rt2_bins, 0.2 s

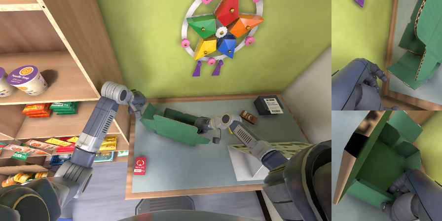R 430 -236 907, -1 -6 -100, 54 84 -6, 0, tips 13 43 123, 16 61 125, 7 45 62, -10 43 56, -22 42 51. L 520 98 1075, 7 28 -96, -64 75 17, 33, tips 15 -13 124, 15 -80 125, 6 -43 74, -10 -40 66, -22 -39 59. Base. Head -6 57. Camera 103 -8 1688, 54 -5 -84, -10 -99 0

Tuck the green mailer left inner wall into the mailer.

0 120 139 128 125 126 102 255 128 128 128 128 128 128 128 128 128 128 128 128 128 128 128 128 128 128 128 128 128 165 128 128 128 128 128 128 128 128 128 128 128 128 128 128 128 128 128 128 128 128
